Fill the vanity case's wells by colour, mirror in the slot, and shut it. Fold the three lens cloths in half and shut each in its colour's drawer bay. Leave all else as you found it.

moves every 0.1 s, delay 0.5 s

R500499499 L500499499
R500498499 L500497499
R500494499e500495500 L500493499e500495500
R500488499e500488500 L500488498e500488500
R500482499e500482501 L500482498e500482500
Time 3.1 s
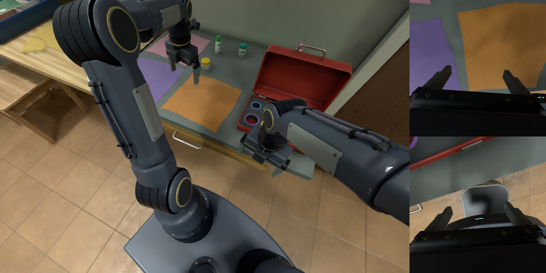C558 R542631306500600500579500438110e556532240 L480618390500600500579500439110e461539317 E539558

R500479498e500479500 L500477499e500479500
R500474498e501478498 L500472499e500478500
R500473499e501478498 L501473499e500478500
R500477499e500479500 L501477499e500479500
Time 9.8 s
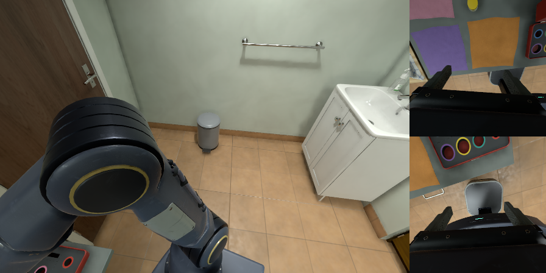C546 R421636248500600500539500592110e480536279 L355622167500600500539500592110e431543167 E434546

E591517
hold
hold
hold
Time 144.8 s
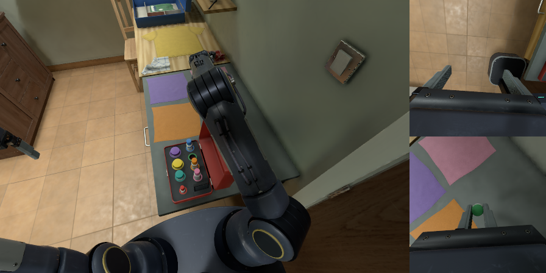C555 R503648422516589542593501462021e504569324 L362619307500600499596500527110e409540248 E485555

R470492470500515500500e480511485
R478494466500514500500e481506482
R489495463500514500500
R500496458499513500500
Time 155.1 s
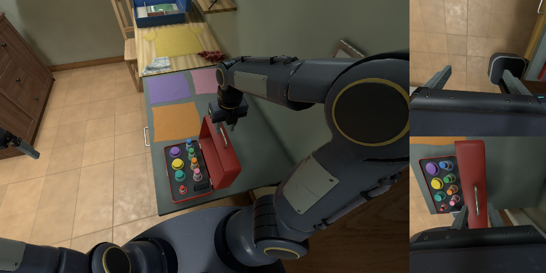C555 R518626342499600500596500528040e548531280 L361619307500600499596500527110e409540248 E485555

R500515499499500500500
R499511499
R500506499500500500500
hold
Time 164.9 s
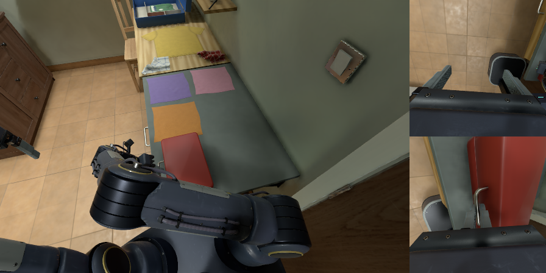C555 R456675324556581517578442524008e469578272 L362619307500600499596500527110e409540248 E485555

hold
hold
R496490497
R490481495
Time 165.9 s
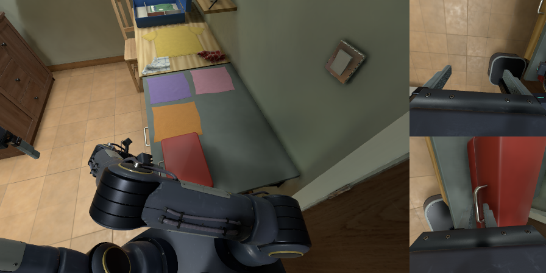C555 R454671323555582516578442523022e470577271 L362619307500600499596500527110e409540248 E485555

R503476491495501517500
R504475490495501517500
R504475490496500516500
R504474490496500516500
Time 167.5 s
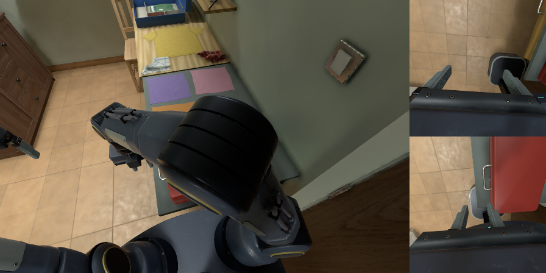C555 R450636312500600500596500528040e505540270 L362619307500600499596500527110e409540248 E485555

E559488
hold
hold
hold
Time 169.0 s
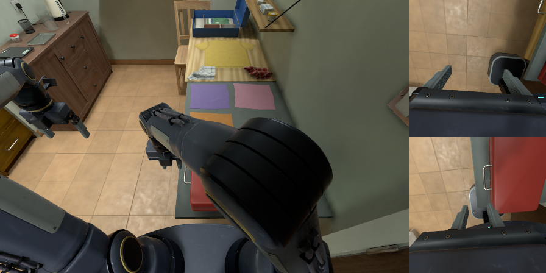C552 R473637322500600500600500501040e515541267 L386620341500600499600500501110e417541271 E500552

B500529479
B500532477
B499537473
B499540471
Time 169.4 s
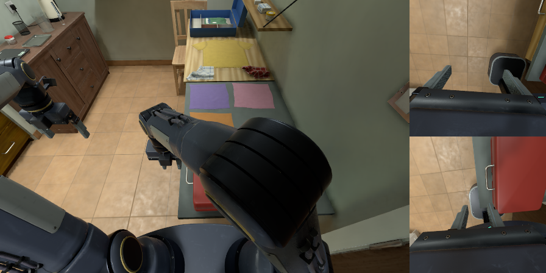C552 R473638322500600500600500501040e516541267 L386620341500600499600500501110e417541271 E500552

B500544468
B500548466
B500551463
B500555460
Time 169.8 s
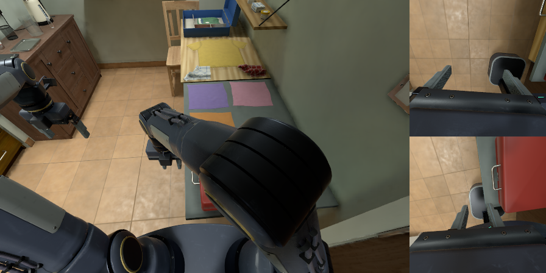C552 R473637322500600500600500501040e517541268 L386620341500600499600500501110e418541271 E500552

B500557459
B500560457
B501565453
B501565453
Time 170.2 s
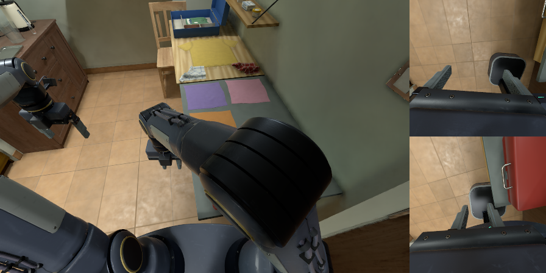C552 R473637322500600500600500501040e517541268 L386620341500600499600500501110e419541270 E500552

B501568451
B501570449
B501574447
B501575446
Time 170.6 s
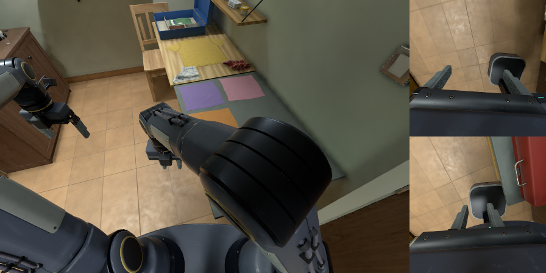C552 R473637322500600500600500501040e518541268 L386620341500600499600500501110e419541270 E500552

B501576446
B501576446
B501579443
B501580442
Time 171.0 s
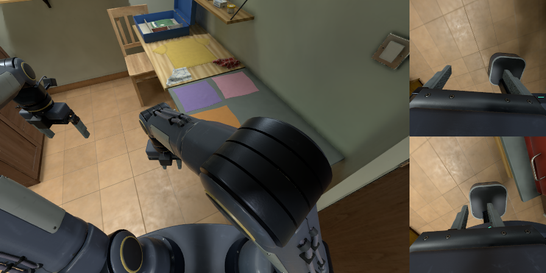C552 R473637322500600500600500501040e515541268 L386620341500600499600500501110e416541272 E500552

B502580442
B502580443
B502580442
B501582441
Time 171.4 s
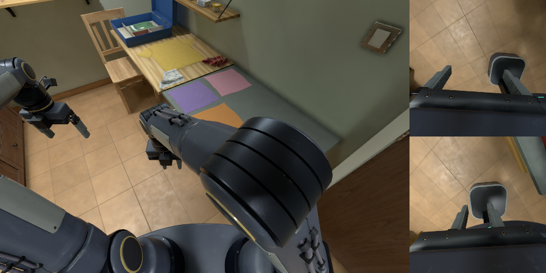C552 R473637322500600500600500501040e515541268 L386620341500600499600500501110e416541272 E500552

B501579443
B501580442
B502579443
B501576445
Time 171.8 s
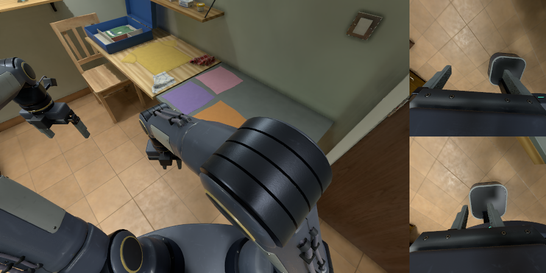C552 R473637322500600500600500501040e519541268 L386620341500600499600500501110e420541270 E500552

B501577445
B501576445
B501573448
B501572448
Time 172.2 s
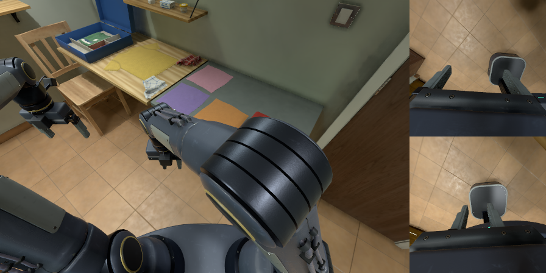C552 R473637322500600500600500501040e519541268 L386620341500600499600500501110e420541270 E500552

B501569451
B501566452
B501563454
B500562455
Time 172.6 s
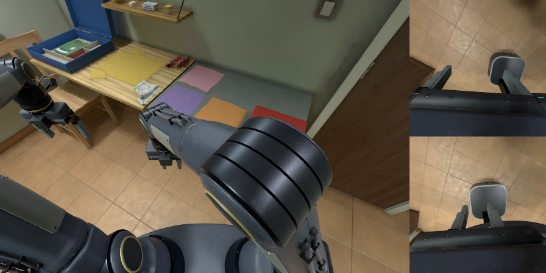C552 R473637322500600500600500501040e519541268 L386620341500600499600500501110e420541270 E500552

B500559458
B500556460
B500552462
B500550464
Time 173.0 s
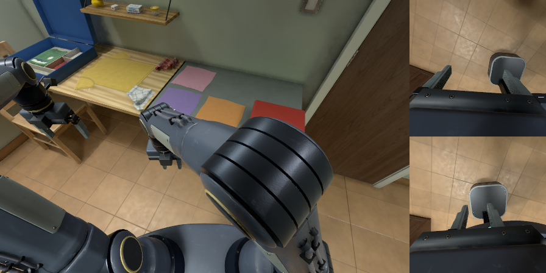C552 R473637322500600500600500501040e519541268 L386620341500600499600500501110e420541270 E500552

B500546467
B500542470
B500538472
B500534475
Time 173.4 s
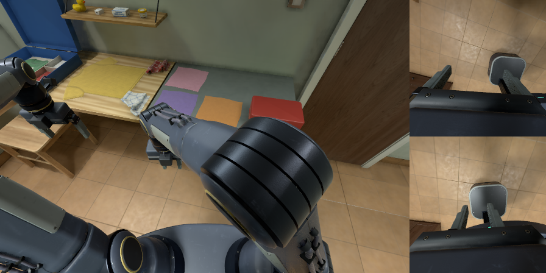C552 R473637322500600500600500501040e518541268 L386620341500600499600500501110e419541270 E500552

B499531478
B499526482
B500522484
B500517487
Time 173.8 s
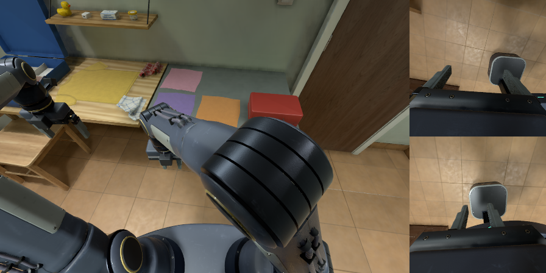C552 R473637322500600500600500501040e516541268 L387620341500600499600500501110e417541271 E500552

B500513490
B499509494
B500505497
hold
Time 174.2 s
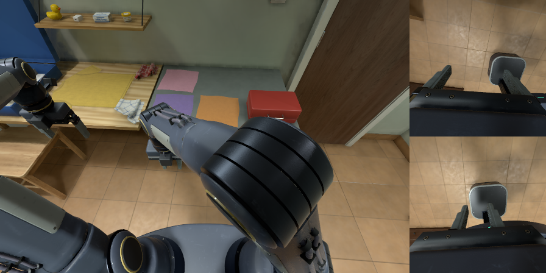C552 R473637322500600500600500501040e517541268 L387620341500600499600500501110e418541271 E500552

hold
hold
hold
R501500500500499500488
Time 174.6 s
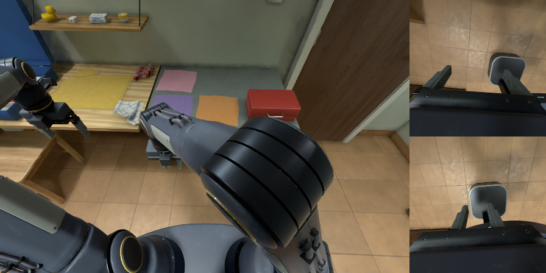C552 R473637322500600500600500501040e516541267 L387620341500600499600500501110e417541271 E500552

R505504505501496499500
R511508511502493498500
R516513517503489497500
R518516522504486497500
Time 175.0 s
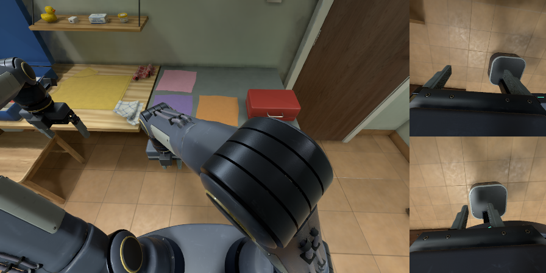C552 R473637322500600500600500501040e515541267 L386620341500600499600500501110e417541271 E500552

R520518525504484496500
R520518524504484496500
R521519525504484496500
R521519525504484496500
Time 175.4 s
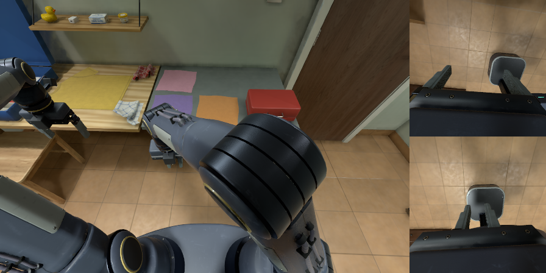C552 R475640325502600502600498508028e515541269 L386620341500600499600500501110e417541271 E500552

R520518525504484496500
R520519525505484496500
R520518526505484496500
R519517525504485496500
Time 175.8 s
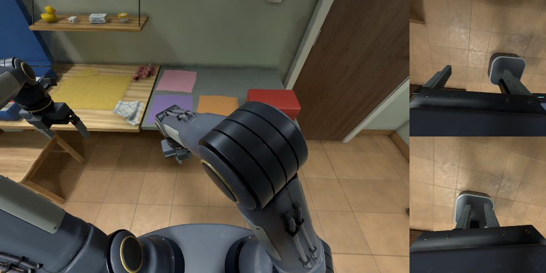C552 R484649337507599509594490533028e514544278 L386620341500600499600500501110e417541271 E500552

R518517525504485496500
R518518525505484496500
R518518525505484496500
R519518525504484496500
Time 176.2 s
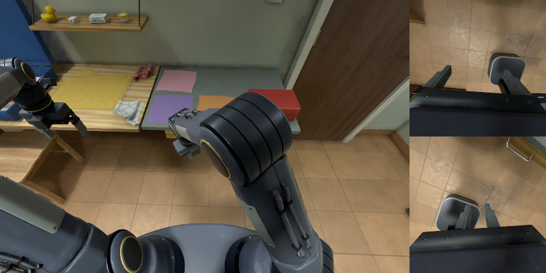C552 R491656346509598516585484550028e514546284 L386620341500600499600500501110e417541271 E500552

R519517525504484496500
R519517524504484496500
R518518524505484496500
R518518524504485497500
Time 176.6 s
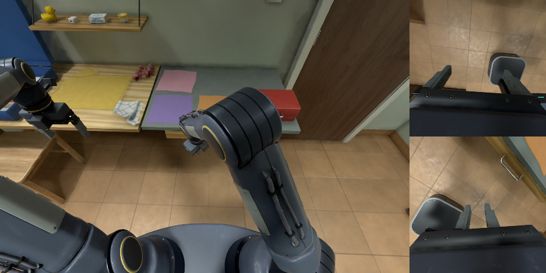C552 R498664357511596524570476567028e515550292 L386620340500600499600500501110e417541271 E500552

R518518525504484497500
R518517526504484496500
R518517526505484496500
R518517525505484496500
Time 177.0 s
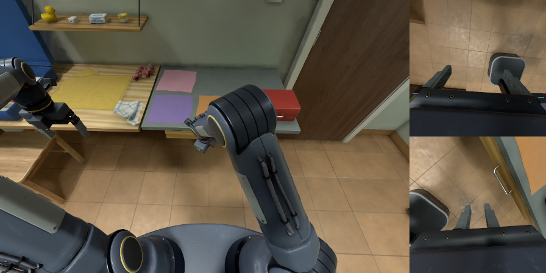C552 R506671368510594531552468580028e517555300 L386620340500600499600500501110e417541271 E500552

R519517525504484496500
R519518526504485496500
R516521526504487497500
R511526524503490498500
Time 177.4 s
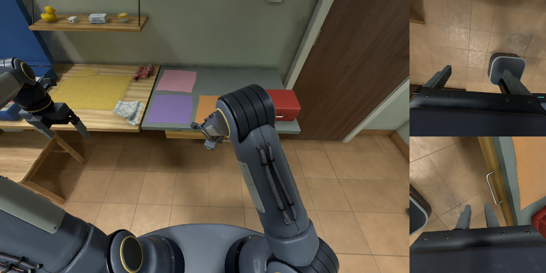C552 R514680380506592540528460587028e521563312 L386620340500600499600500501110e417541271 E500552

R506528520502495499500
R503528516
R501524512
R501517508
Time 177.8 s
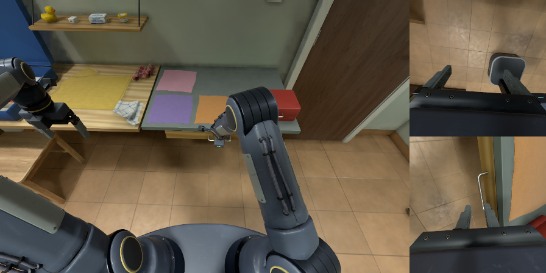C552 R521688391502589545507455589028e528571321 L386620340500600499600500501110e417541271 E500552

R501508504
hold
hold
hold
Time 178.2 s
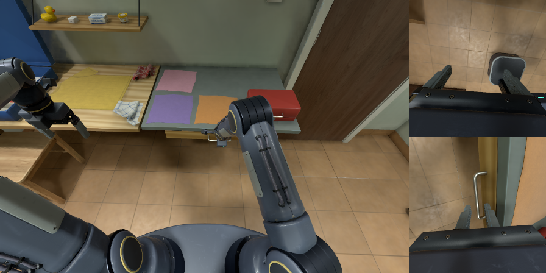C552 R522699398501588547502453588028e529580326 L386620340500600499600500501110e417541271 E500552

R501502500
R500506501
R501510503
R501511504
R502511505
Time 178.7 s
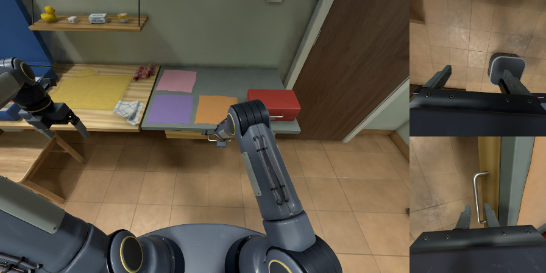C552 R522702400501588547502453588028e529585328 L386620340500600499600500501110e417541271 E500552

R501511504500499500500
R501509503
R500506501
hold
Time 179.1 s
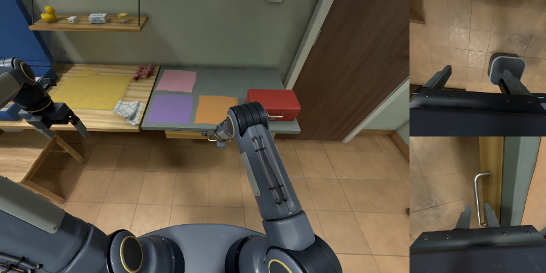C552 R522705401501588547502453588028e529588329 L386620340500600499600500501110e417541271 E500552

hold
hold
R501499500500500501472
hold
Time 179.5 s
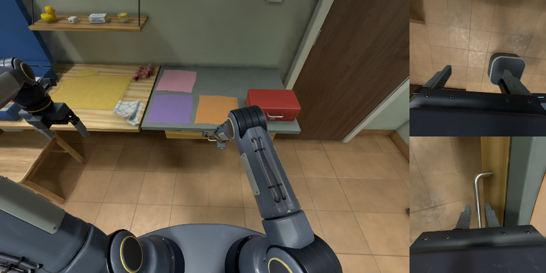C552 R522710402501588547501453588028e530593331 L386620340500600499600500501110e417541271 E500552

R501499499500500500500
hold
hold
hold
hold
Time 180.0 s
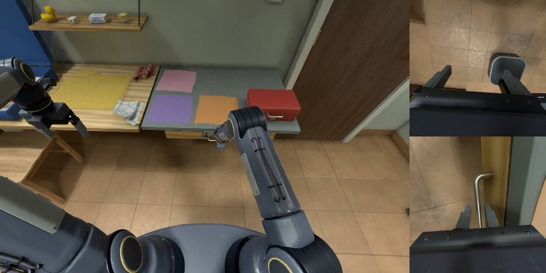C552 R522710403500588547502453588028e530593331 L386620340500600499600500501110e417541271 E500552

hold
hold
hold
R500500496
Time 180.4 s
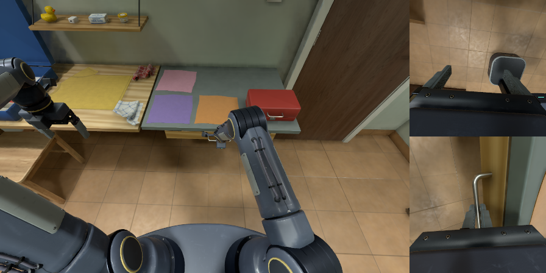C552 R522709403501588547501453588010e530593331 L386620340500600499600500501110e417541271 E500552

R500500491
R500500484
R500500478
R500500474
R500500474
R500500474
R500500474
R500500474
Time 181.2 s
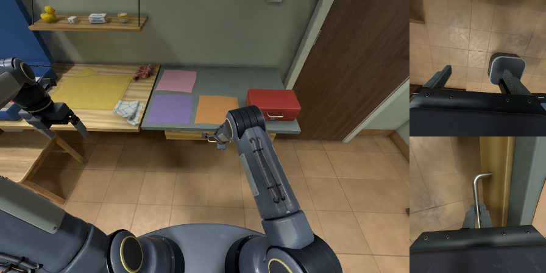C552 R522709400500588547501453588010e528592330 L386620340500600499600500501110e417541271 E500552

R500500475
R500500474
R500500475
R500500475
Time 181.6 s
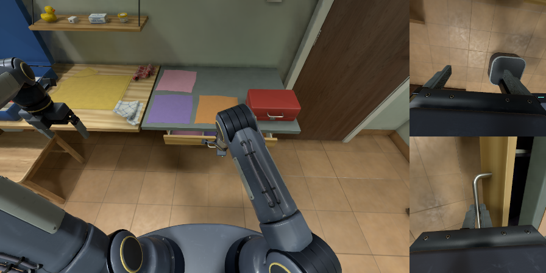C552 R522709390500588547502453588010e521588326 L386620340500600499600500501110e417541271 E500552

R500500475
R500500474
R500500475
R500500476
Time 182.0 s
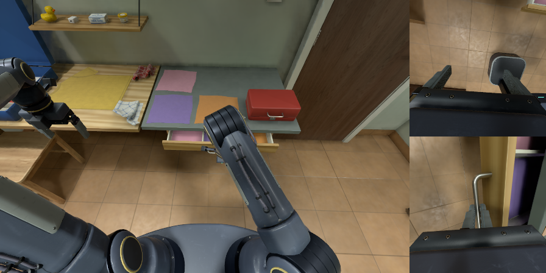C552 R522709380500588547502453588010e513586322 L386620340500600499600500501110e417541271 E500552

R500500479
R500500483
R500500487
R500500491
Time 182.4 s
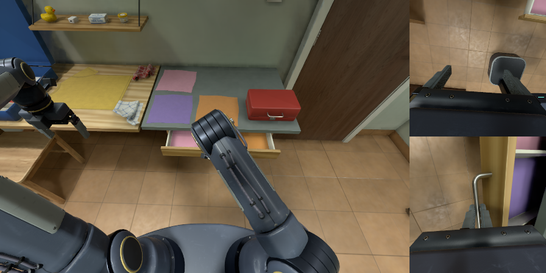C552 R522709371500588547502453588010e506585317 L386620340500600499600500501110e417541271 E500552

hold
hold
hold
R501500497
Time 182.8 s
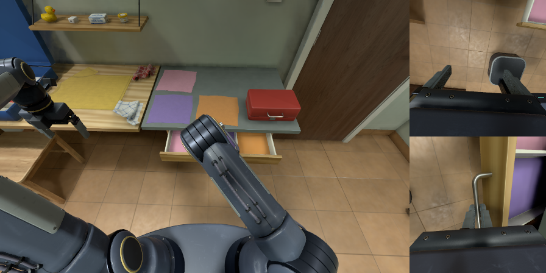C552 R521709362500588547501453588010e501585313 L386620340500600499600500501110e417541271 E500552

R501500495
R501500493
R501500493
R501500493
R501500493
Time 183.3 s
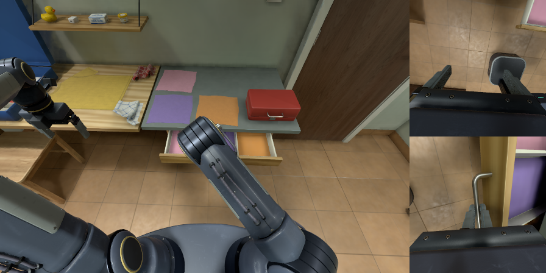C552 R521709361500588547501453588010e500585312 L386620340500600499600500501110e417541271 E500552

R500500493
R500500493
R500500492
R501500492
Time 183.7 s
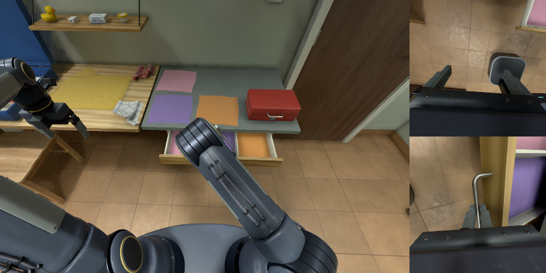C552 R521709359500588547501453588010e498585310 L386620340500600499600500501110e417541271 E500552

R501500493
R501500493
R500500493
R500500492
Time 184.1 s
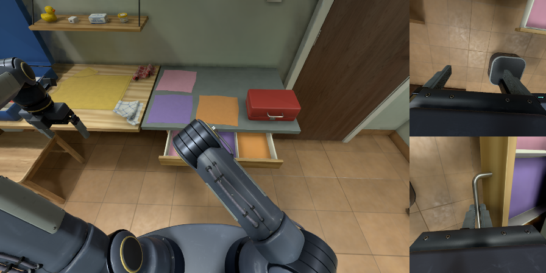C552 R521709356500588547501453588010e497586309 L386620340500600499600500501110e417541271 E500552

R500501492
R500501492
R500501493
R500501493
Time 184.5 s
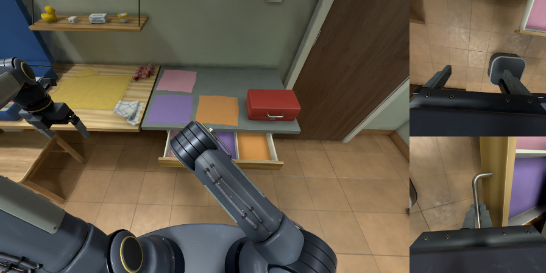C552 R521709354500588547501453588010e495586307 L386620340500600499600500501110e417541271 E500552

R500501493
R500501492
R500501492
R500501492
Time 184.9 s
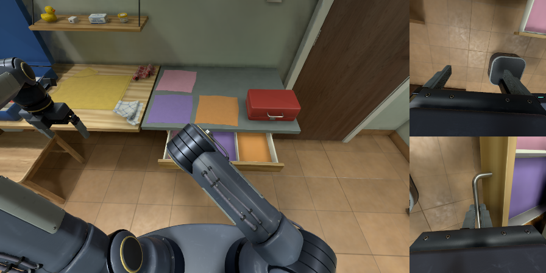C552 R521709351500588547501453588010e494586306 L386620340500600499600500501110e417541271 E500552

R500501493
R499501493
R499501492
R499501492
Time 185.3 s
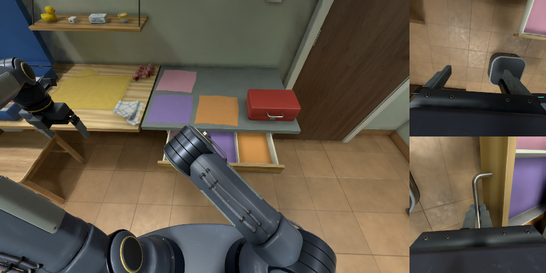C552 R521709349500588547501453588010e493586305 L386620340500600499600500501110e417541271 E500552

R500501493
R500501493
R500501492
R500501492
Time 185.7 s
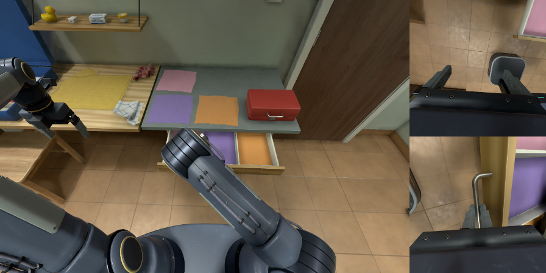C552 R521709347501588547501453588010e491587304 L386620340500600499600500501110e417541271 E500552

R500501492
R500501492
R500501492
R500501493
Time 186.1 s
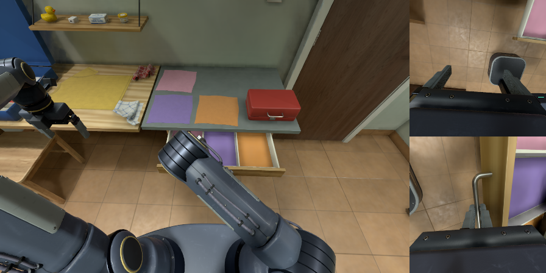C552 R521709344501588547501453588010e490587302 L386620340500600499600500501110e417541271 E500552

R500501493
R500501492
R500501492
R500501492
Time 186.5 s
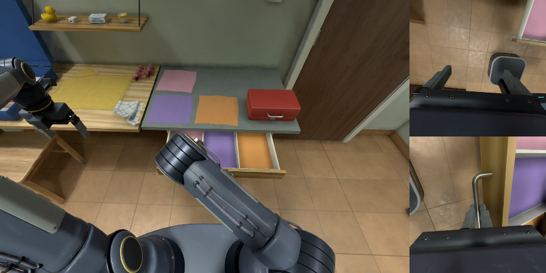C552 R521709342501588547501453588010e488587300 L386620340500600499600500501110e417541271 E500552

R500501493
R500501493
R500501493
R500501492
